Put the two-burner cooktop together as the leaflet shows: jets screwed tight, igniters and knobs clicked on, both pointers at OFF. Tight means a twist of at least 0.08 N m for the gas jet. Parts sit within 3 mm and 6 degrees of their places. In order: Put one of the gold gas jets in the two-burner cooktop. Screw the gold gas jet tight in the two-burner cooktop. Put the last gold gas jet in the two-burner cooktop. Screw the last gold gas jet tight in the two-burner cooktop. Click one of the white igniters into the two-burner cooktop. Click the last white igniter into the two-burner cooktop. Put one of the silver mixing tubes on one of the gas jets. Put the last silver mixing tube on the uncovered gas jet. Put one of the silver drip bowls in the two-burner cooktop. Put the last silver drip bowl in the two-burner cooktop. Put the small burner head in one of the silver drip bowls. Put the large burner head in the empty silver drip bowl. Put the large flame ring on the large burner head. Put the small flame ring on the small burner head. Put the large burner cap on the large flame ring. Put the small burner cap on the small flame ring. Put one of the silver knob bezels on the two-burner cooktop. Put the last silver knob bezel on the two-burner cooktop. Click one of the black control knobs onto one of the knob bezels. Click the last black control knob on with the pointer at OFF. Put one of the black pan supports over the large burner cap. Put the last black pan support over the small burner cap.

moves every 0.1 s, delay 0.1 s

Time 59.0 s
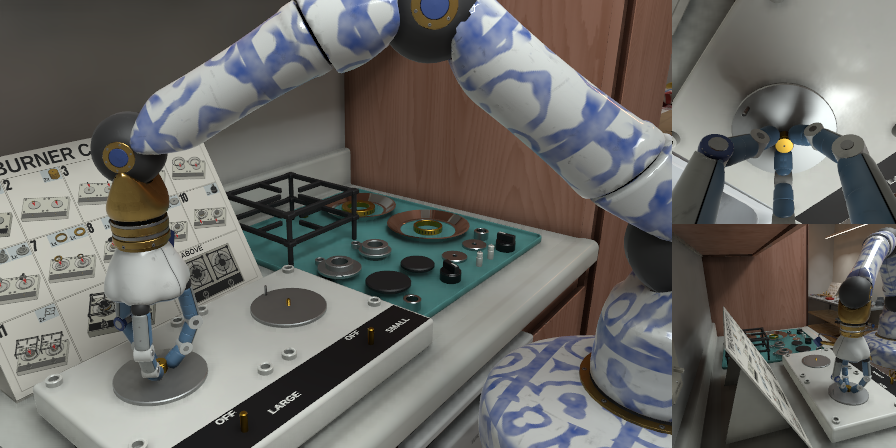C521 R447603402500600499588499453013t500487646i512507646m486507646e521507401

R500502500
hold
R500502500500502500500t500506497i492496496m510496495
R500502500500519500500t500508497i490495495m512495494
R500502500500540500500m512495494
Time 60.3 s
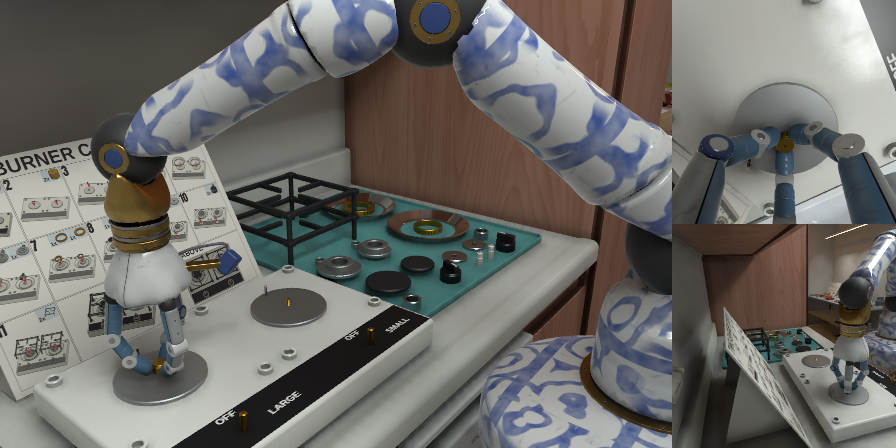C521 R446604402499600500446499416012t500487646i513506646m488508646e520507390

R499501500500552500500
R499501500500552500500i487497495m510493495
R499501500500552500500e498504485
R499501500500552500500
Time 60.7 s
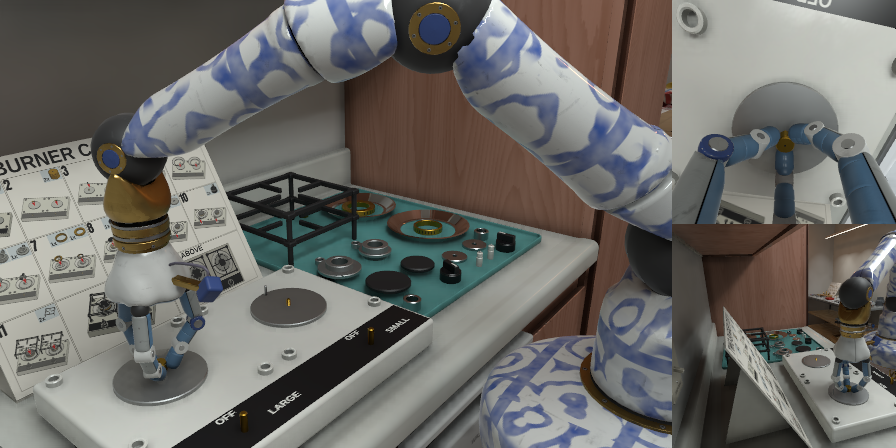C521 R446604402499600500405499469012t500487646i514506646m488507646e519508385

R499501500500552500500
R499501501500552500500
R499501501500552500500
R499501501501552500500
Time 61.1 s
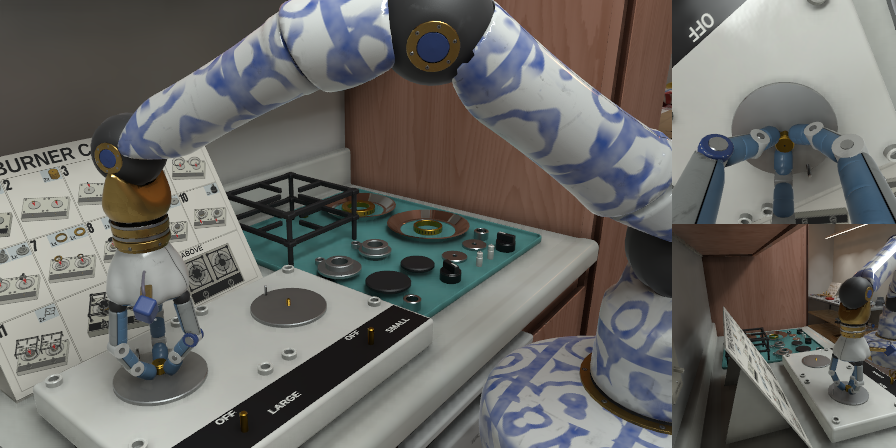C521 R446604402500600500410500544012t500487646i513506646m487507646e519509380

R499501501501552500500e497506485
R499501501500552500500
R500501501500551500500
R500501502500552500500
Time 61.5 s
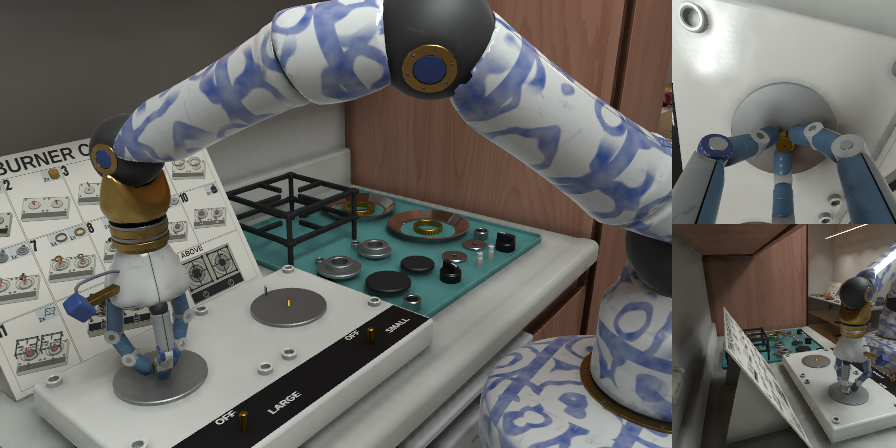C521 R446604403501600501466500594012t500486646i513506646m487506646e518512375

R500501501500553500500
R500501501501552500500e498509486
R500501501501552500500i488497494m512495494
R500501501500551500500
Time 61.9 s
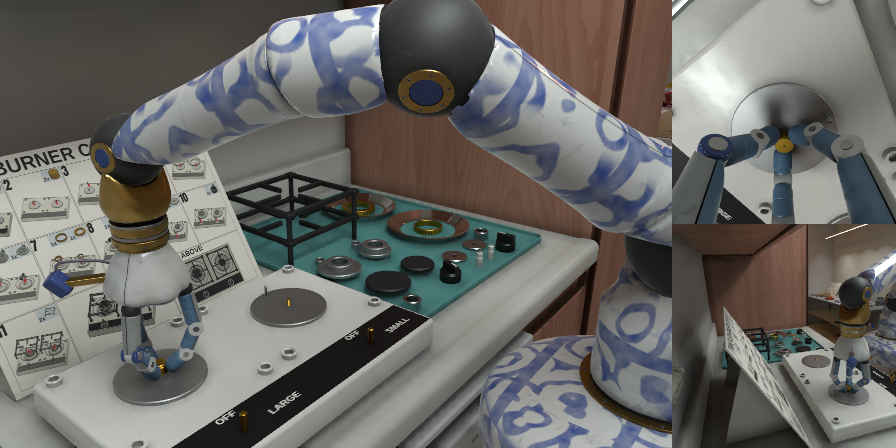C521 R447604402501600500542499591012t500487646i512506646m487506646e517515370

R500501501500543500500
R500501501500531500500t500507497i491498496m510496495
R500501501500518500500t500503499i496499499m504498499
R500500501500508500500t500499500i501500500m499500500
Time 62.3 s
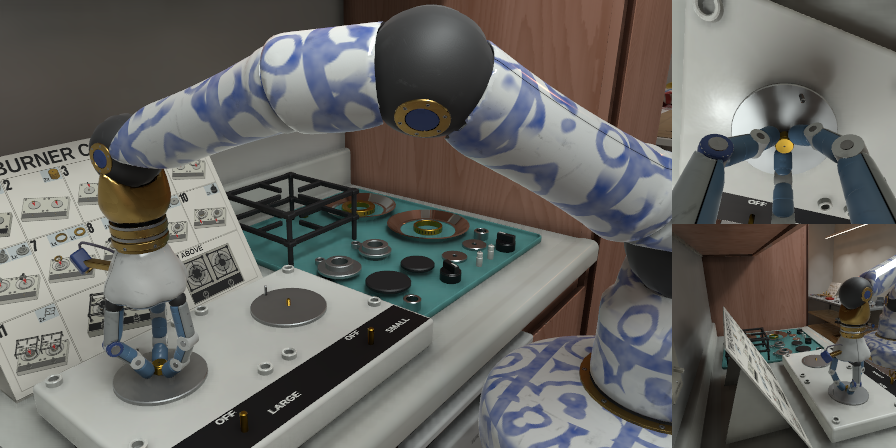C521 R447604402501600499584499553013t500486646i513507646m486507646e516517368

R500501500500504500500t500499500
R500501500500500500500t500498500i502501500m499501500
R500500500500482500500t500498500i502502500m498501500e500499500
R500500500500461500500t500495500i504503500m496502500
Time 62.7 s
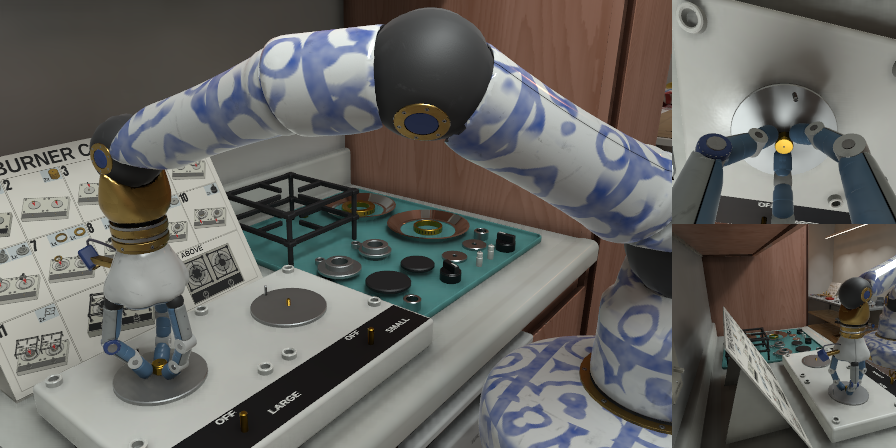C521 R447604402501600499584499554016t500484646i514507646m485507647e516517368

R500500500500450500500i504503500m497503500
R500499501500448500500t500496500
R500500500500448500500
R500500500500448501500
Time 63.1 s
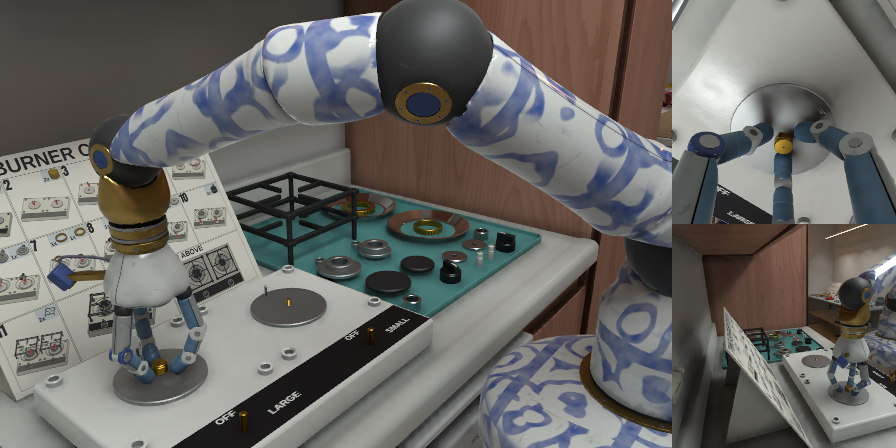C521 R446604403501600501526499597026t500479646i518510646m482510647e517513372

R501500500500449500500e502495509
R500499500500449500500
R500500500500449500500
R501500500500449500500
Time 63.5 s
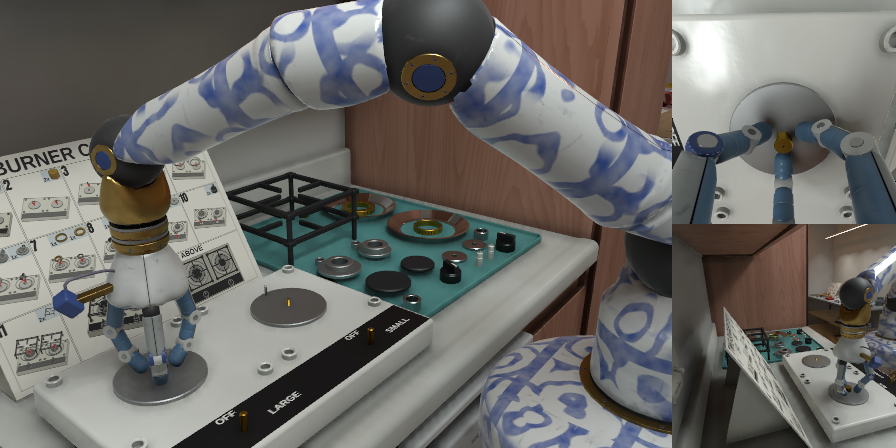C521 R446604403500600501451499587026t500479646i518510646m481510647e518511377

R500499501500448500500
R500500500500448499500
R500500500500448500500e501497510
R500500500499449500500
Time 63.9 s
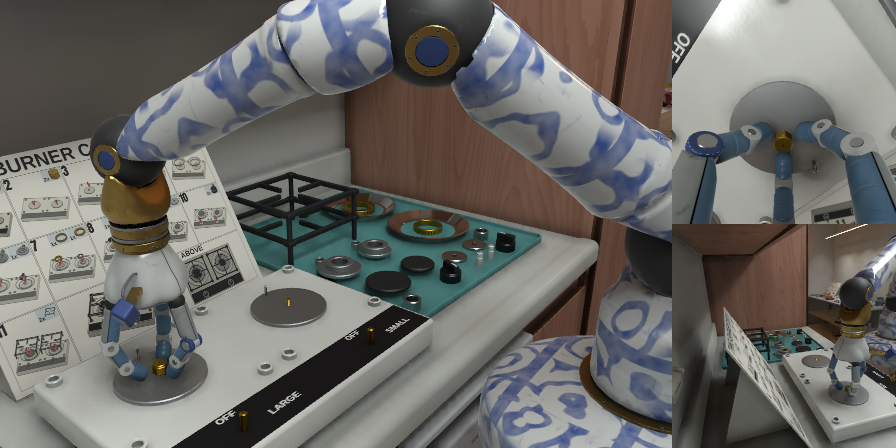C521 R445604402500600501404499527026t500479646i518510646m481510647e519508382

R500500500500449500500
R500500500500449500500
R500500499500448500500
R500499500500448500500m500501500
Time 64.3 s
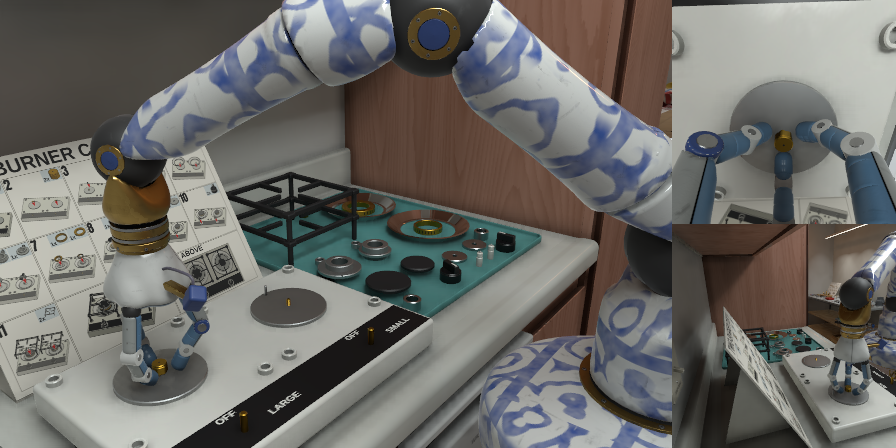C521 R445604402499600500412499452026t500479646i518510646m481510647e520507388

R500499500500448499500e500499510
R500500500500448499500
R500500500500449500500
R500500501500449500500
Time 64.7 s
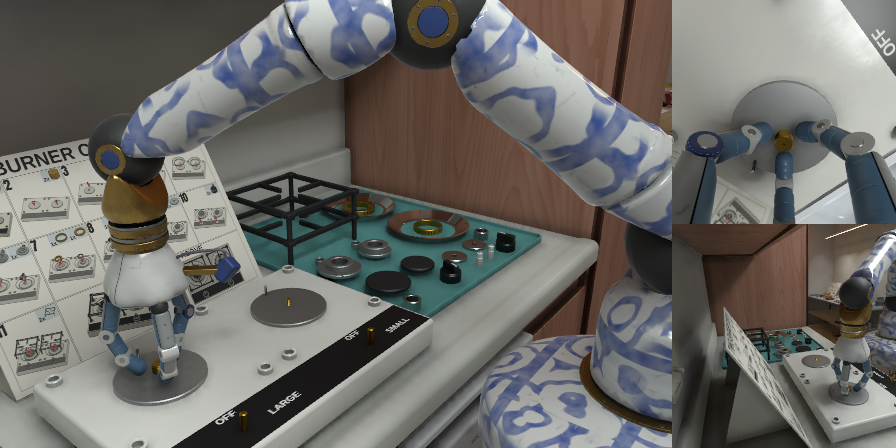C521 R445604401499600500472500404026t500479646i518510646m482511647e520507393

R501499500500448500500
R500500500500448500500
R500500500500448500500e501501510
R500500500499450500500t500501500i498499500m502499500
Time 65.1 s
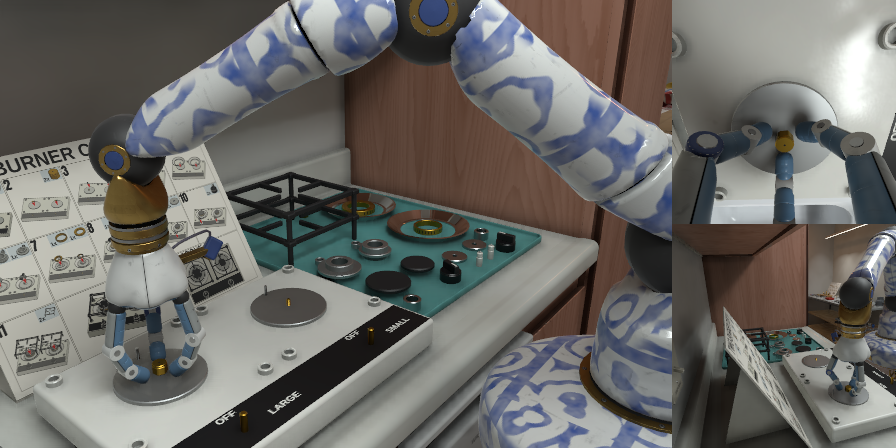C521 R446604401500600500548500412027t500479646i518510646m482511647e520507398

R501500500499458500500t500504500i496498500m504497500
R501500500500470500500
R500500500500483500500t500504500i496498500m504497500
Rt500504500i496498500m504497500
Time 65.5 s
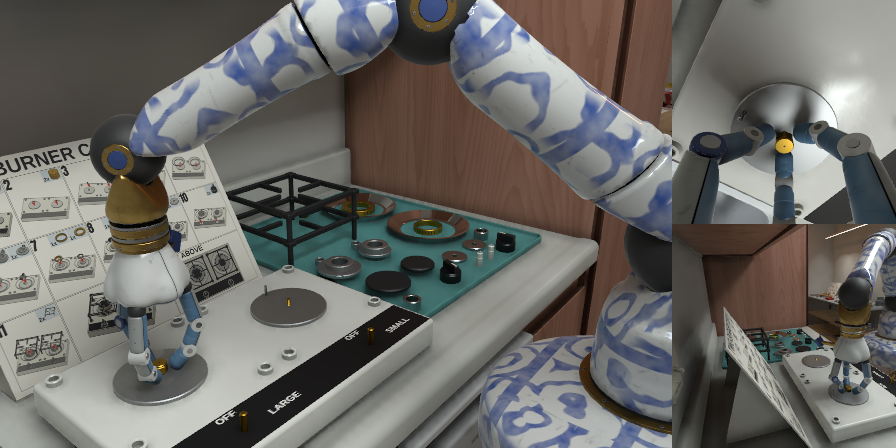C521 R447604401501600499587499451019t500482646i515509646m485509647e521507402

Rt500504500i496498500m505498500
Rt500504501i500500499m500500499
R500500500500502500500t500501500i497499499m503498499
R500500500500519500500t500504497i492496496m508496496
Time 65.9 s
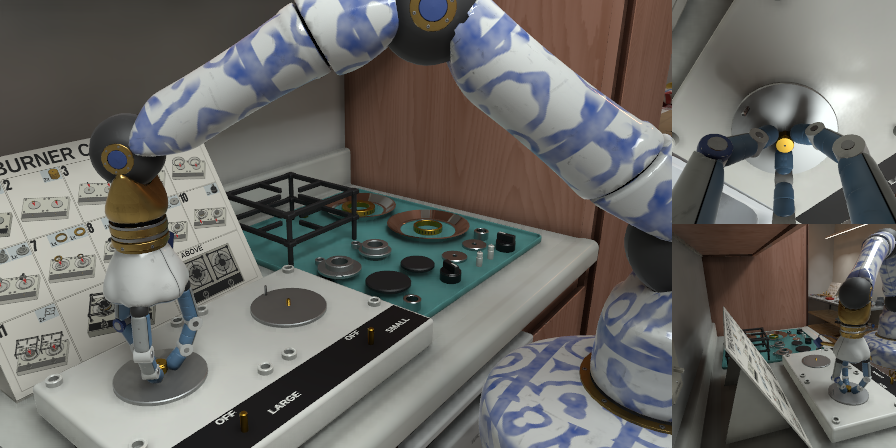C521 R446604401500600499588499452015t500486647i514508647m486508647e521507402

R501500500500540500500t500507496i488493494m513493494
R500500500500550500500t500508495i487493493m513492492
R500500500500551500500t500508496m512492493e499499484
R500500500501551500500i487496493
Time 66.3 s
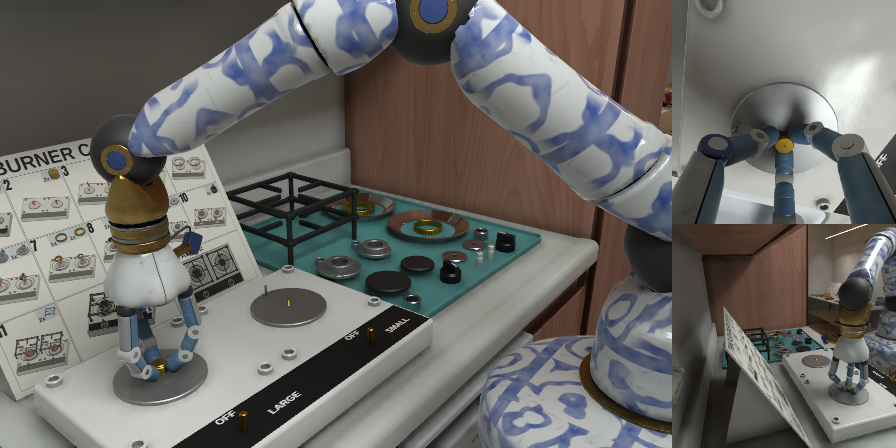C521 R446604401500600499547499412012t500486646i514506646m488507646e520507397

R501500500501551500500i487496494m511493494
R500500500500551500500i487497494
R500500500500551500500
R500500500500551500500
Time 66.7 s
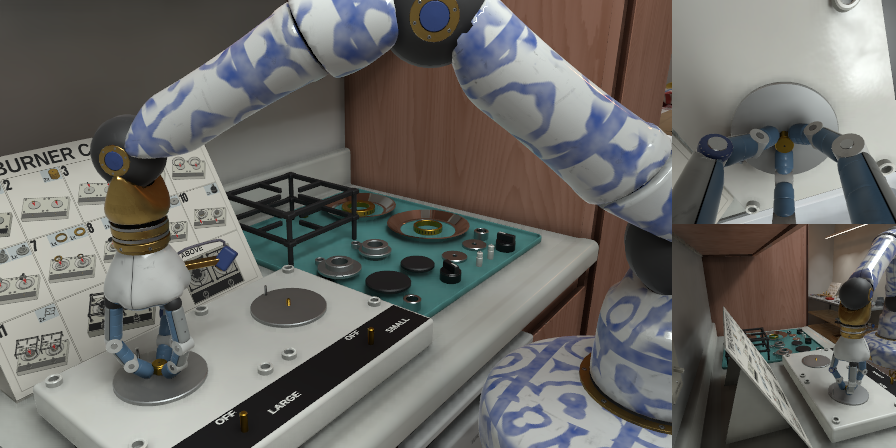C521 R446604401499600500471499404012t500486646i513506646m488507646e520507391

R500500500500551500500
R500499500500551500500
R500499500500551500500e498503485
R500499500500551500500
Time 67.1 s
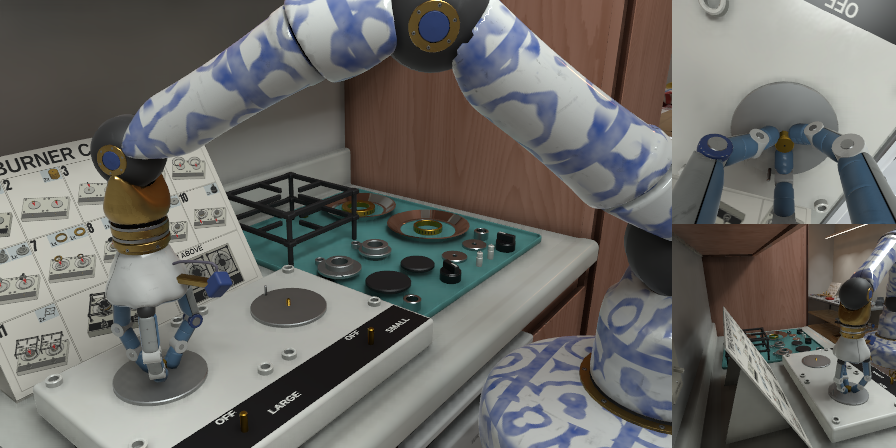C521 R445604402499600500413499451012t500486646i513506646m488507646e519508386

R499499500500551500500
R499499501500551500500
R499499501500551500500
R499499501500551500500i486497494m511493494
